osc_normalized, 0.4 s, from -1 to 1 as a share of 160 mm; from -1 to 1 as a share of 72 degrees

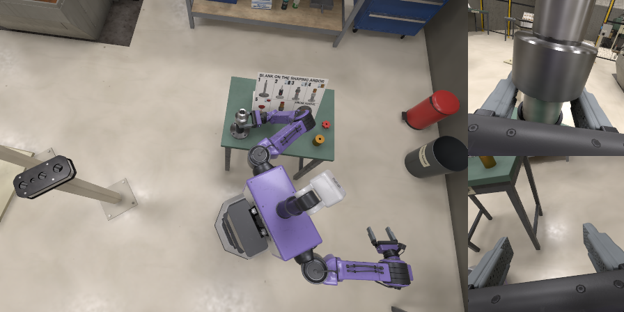R 573 -314 114, 37 81 -46, 91 -42 0, 94. L 148 568 146, -96 28 1, 28 96 0, 66. Base. Camera -191 24 1448, 16 26 -95, 91 -41 3

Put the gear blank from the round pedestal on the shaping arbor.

[0.000, 0.000, 0.000, 0.000, 0.000, 0.000, -1.00, 0.001, 0.001, -0.208, 0.000, 0.000, 0.000, -0.40, 0.000, 0.000, 0.000]
